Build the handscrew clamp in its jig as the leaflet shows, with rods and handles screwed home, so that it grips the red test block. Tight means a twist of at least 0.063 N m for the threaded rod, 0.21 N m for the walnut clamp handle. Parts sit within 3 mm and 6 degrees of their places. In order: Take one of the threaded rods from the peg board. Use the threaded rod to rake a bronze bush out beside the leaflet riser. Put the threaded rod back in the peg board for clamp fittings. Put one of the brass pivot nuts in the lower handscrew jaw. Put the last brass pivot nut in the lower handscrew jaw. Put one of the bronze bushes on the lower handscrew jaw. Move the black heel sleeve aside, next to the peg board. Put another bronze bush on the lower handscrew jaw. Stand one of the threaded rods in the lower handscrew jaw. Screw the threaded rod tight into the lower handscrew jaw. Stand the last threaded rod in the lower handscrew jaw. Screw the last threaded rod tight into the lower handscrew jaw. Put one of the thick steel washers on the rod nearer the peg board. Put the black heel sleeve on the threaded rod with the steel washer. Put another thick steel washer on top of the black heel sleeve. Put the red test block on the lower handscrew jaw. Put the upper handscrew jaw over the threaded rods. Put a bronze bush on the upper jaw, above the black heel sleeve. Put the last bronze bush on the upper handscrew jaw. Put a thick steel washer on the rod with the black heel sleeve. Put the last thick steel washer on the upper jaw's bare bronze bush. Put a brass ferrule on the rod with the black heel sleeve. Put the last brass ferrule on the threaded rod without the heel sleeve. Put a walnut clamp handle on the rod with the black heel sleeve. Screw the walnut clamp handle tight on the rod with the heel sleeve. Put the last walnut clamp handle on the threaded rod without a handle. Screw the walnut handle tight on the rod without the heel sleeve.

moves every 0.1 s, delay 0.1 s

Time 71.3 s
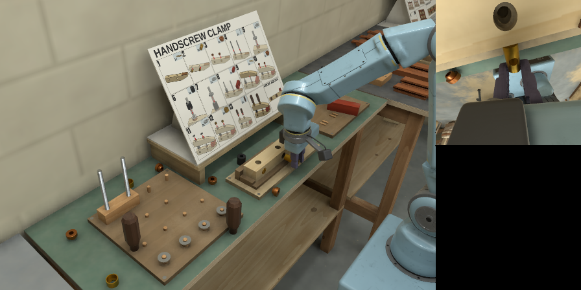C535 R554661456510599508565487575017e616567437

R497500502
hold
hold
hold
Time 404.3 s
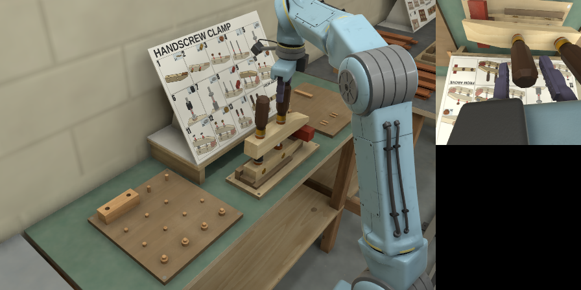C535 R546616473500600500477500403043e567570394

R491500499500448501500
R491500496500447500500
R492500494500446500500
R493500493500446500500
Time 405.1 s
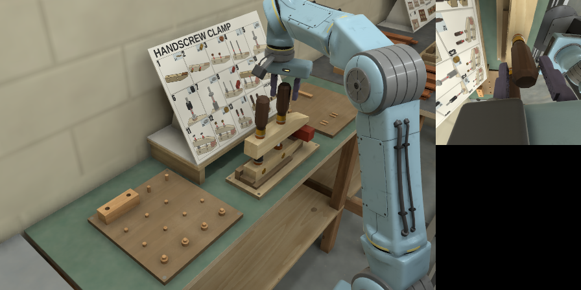C535 R540616469500600500595499470043e570569392

R502500491500449501500
R504500491500450500500
R504499492500451500500
R506500494500450500500
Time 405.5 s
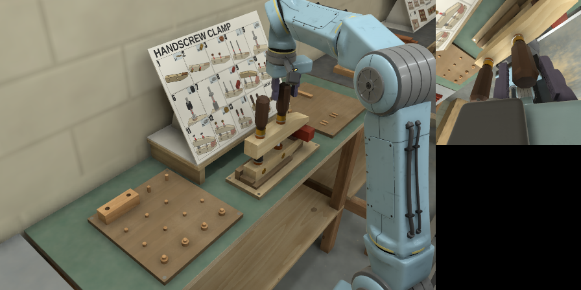C535 R541616465500600500584500554043e574567389

R507500496501452500500
R508500496501453500500
R508500498500454500500
R508500500500454500500
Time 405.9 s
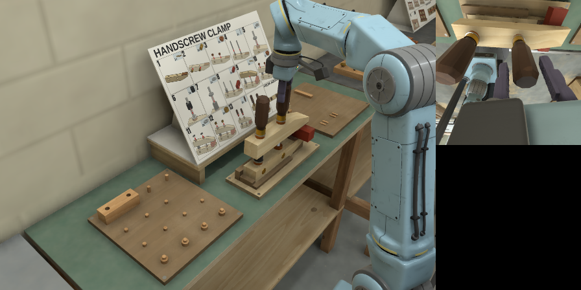C535 R544616463500600500526500596043e576567387

R507500501500459500495
R503500503500477500500
R500500506500493500460
hold
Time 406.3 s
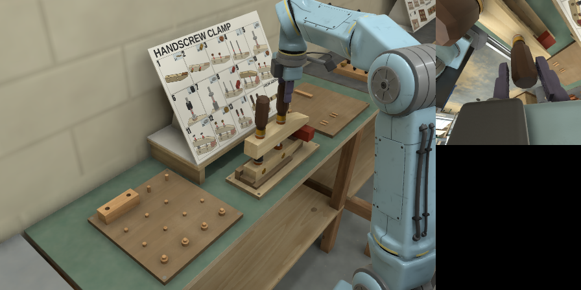C535 R546616464501600500479500598036e577567388

hold
hold
R499500500500506500500
R497500499500525500500
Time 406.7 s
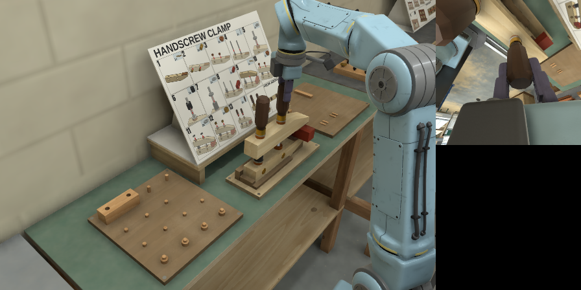C535 R546616464500600500480500598029e577567388

R495500499500542500500
R494500500500547500500
R494500501500548500500
R494500502500549500500
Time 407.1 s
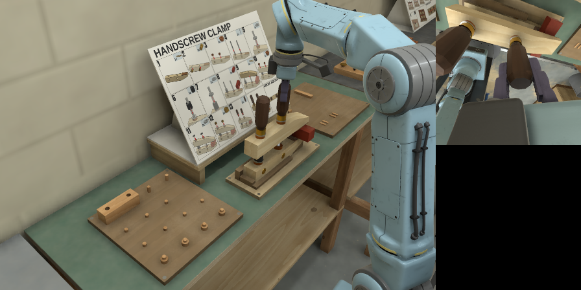C535 R544616464500600500531500595029e575567388

R495500503500549500500
R495500504500550500500
R496500505500550500500
R497500505499550500500
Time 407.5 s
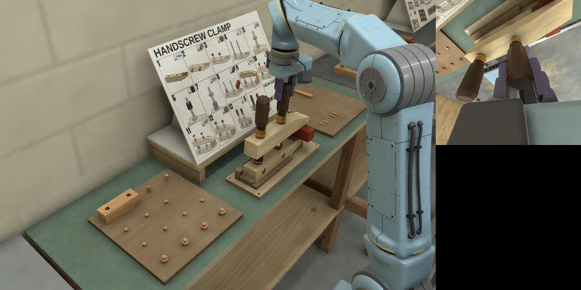C535 R542616466500600500588500548029e573568389

R498500505500550500500
R500500505500550500500
R501500506499552500500
R502500506499552500500
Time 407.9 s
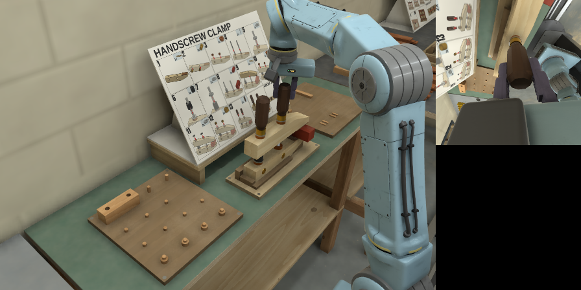C535 R542616469500600500597500474029e571569391

R503500505499552500500
R504500504500554500500
R505500503499553500500
R505500502499552500500
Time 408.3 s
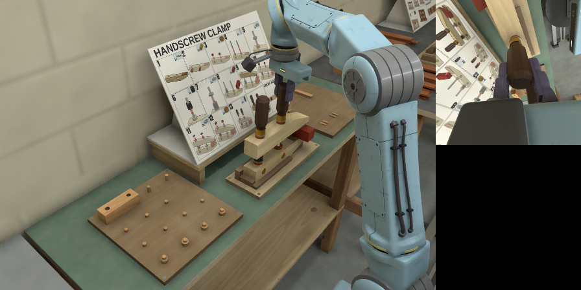C535 R544616471500600500539500408029e568570393

R506500501499552500500
R505500499500545500500
R503500499500526500500
hold
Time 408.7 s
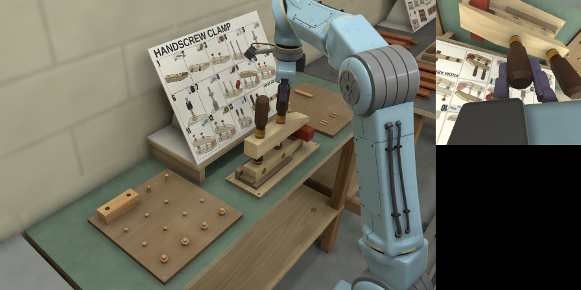C535 R546616471501600501471501404029e567569392

hold
R500500500499504500500
R500500500499507500500
R500500500500506500500
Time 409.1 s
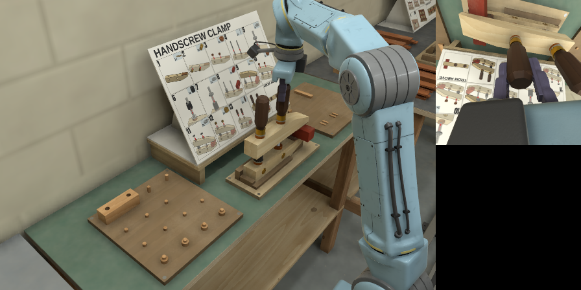C535 R546616471501600500466500406029e567570392

hold
R500500500
hold
R500500500500501501515
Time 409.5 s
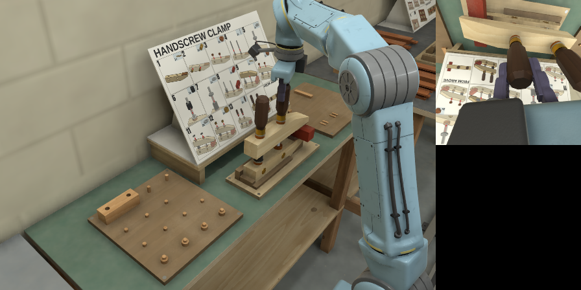C535 R546616471501600500463501407029e567570392

R500500500500501501506
hold
hold
R500500500500500500508
R501500502
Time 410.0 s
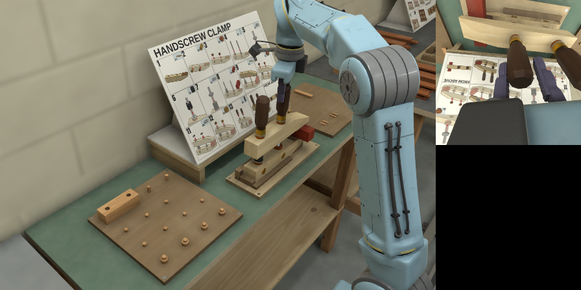C535 R546616471500600500463500407035e567569392

R502497504
R501482503
R502467499
R511466490
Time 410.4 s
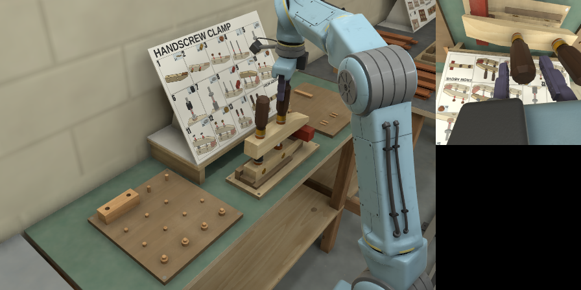C535 R547611472500600500463500407043e567570393

R522473482
R530479475
R530484474
R519491483
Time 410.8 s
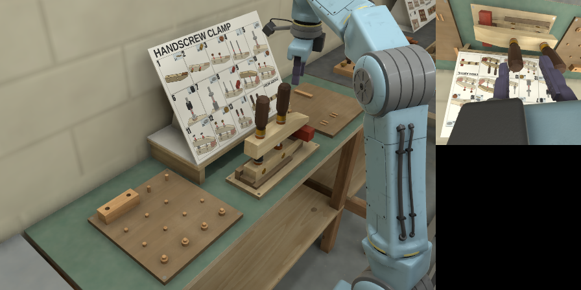C535 R555600465500600501463500407043e573567387

hold
hold
hold
hold
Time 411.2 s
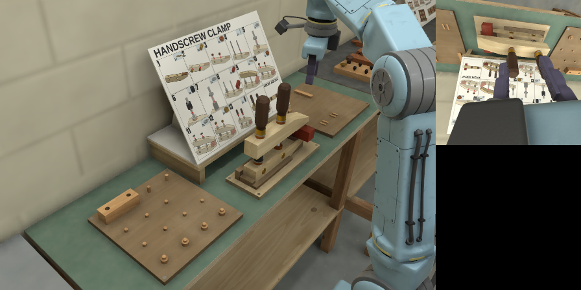C535 R560598461500600500463500407043e576566382

R500500500
hold
hold
hold
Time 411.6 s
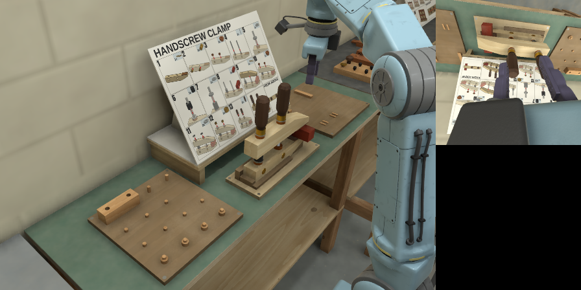C535 R560598461500600500463500407043e576566382

hold
hold
hold
hold
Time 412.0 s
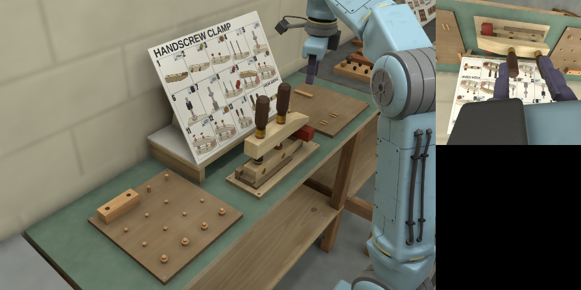C535 R560598461500600500463500407043e576566382

done
